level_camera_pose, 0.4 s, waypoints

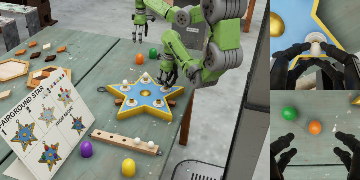R 34 766 1662, 0 100 0, -34 0 -94, 82, tips 18 -49 147, 18 49 147, -18 49 147, -18 -49 147. L 169 856 1296, 0 100 0, 80 0 60, 15, tips 20 16 146, 18 -15 145, -18 -6 145, -18 5 145. Base. Camera 941, 0 57 82, 100 0 0
R508692666500600500466500406082t500500500i500500500m500500500r500500500 L542714574500600500580500560015t500500500i500500500m500500500r500500500 B500500500

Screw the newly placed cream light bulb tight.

R509691665500600500466500406082 L543714574500600499580500560018t500502500i500498500m500499500r500501500
